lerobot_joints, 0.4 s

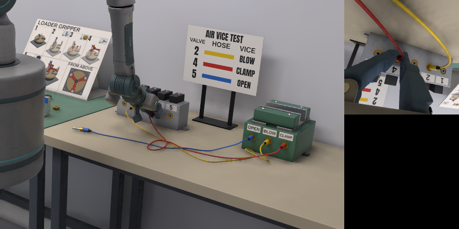R joints 1 75 96 -13 -47 3, 735 33 51, 81 16 -57, -19 98 0, 12. Torso joints 415. Camera -695 -1136 607, 76 58 -29, 62 -78 9
{"j1.pos": 0.5, "j2.pos": 75.2, "j3.pos": 95.7, "j4.pos": -13.0, "j5.pos": -46.8, "j6.pos": 2.6, "grip.pos": 14, "t1.pos": 415.2}

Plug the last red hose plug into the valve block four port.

{"j1.pos": 0.2, "j2.pos": 75.7, "j3.pos": 93.3, "j4.pos": -13.5, "j5.pos": -45.3, "j6.pos": 3.2, "grip.pos": 0, "t1.pos": 415.3}
